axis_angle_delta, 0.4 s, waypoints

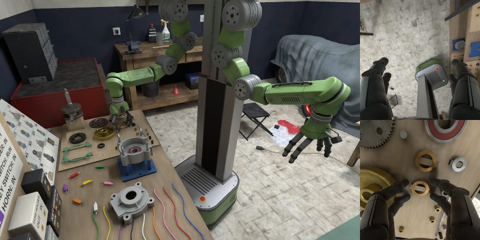R 441 -234 27, 0 0 -100, -100 9 0, 43, tips 18 -30 147, 18 30 146, -18 30 147, -18 -30 147. L 114 573 127, 0 0 -100, 85 -53 0, 126, tips 18 74 147, 18 -74 147, -18 -74 147, -18 74 147. Base. Camera 864 680 645, -58 -62 -52, -73 69 -1

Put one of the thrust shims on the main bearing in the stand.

right position: 0.0 0.0 0.0; rotation: 0.22 -0.94 -0.25 0.1; gripper: 3.3; thumb: 0.0 0.5 0.0; index: 0.0 -0.5 0.0; middle: 0.0 -0.5 0.0; ring: 0.0 0.5 0.0
left position: 0.0 0.0 0.0
base: 0.0 0.0 0.0
